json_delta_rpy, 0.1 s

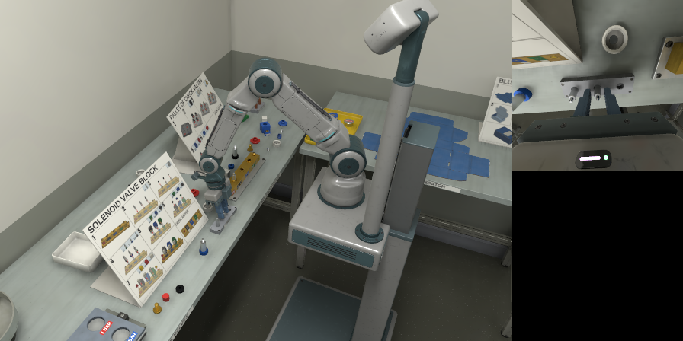R 438 169 40, -17 0 -98, 3 -100 0, 25. Base. Camera -176 1230 1148, 33 -73 -60, -91 -42 1

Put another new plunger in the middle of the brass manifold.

{"arm": {"grip": 0.00}}
